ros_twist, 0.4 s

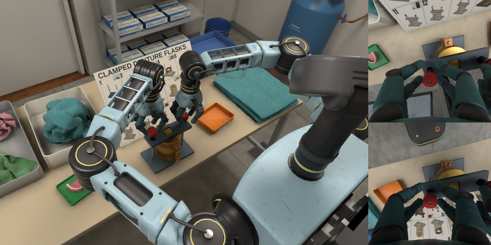R 470 -61 186, 0 0 -100, 25 97 0, 17, tips 19 -16 131, 19 18 131, -19 23 132, -19 -22 132. L 512 62 184, 0 0 -100, -29 -96 0, 18, tips 19 17 131, 19 -17 131, -19 -21 132, -19 22 132. Base. Camera -21 401 900, 50 -46 -74, -62 -78 7

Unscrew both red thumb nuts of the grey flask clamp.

right_twist: {linear: {x: 0.005, y: -0.028, z: 0.000}, angular: {x: 0.00, y: 0.00, z: 1.66}}
right_gripper: {position: 0.000}
right_thumb: {thumb_x: 0.000, thumb_y: 0.028, thumb_z: -0.009}
right_index: {index_x: 0.000, index_y: -0.028, index_z: -0.013}
right_middle: {middle_x: 0.000, middle_y: -0.024, middle_z: -0.013}
right_ring: {ring_x: 0.000, ring_y: 0.026, ring_z: -0.014}
left_twist: {linear: {x: -0.003, y: 0.029, z: 0.001}, angular: {x: 0.00, y: 0.00, z: 1.66}}
left_gripper: {position: 0.000}
left_thumb: {thumb_x: 0.000, thumb_y: -0.016, thumb_z: -0.012}
left_index: {index_x: 0.000, index_y: 0.030, index_z: -0.020}
left_middle: {middle_x: 0.000, middle_y: 0.032, middle_z: -0.019}
left_ring: {ring_x: 0.000, ring_y: -0.031, ring_z: -0.019}
cmd_vel: {linear: {x: 0.000, y: 0.000}, angular: {z: 0.000}}
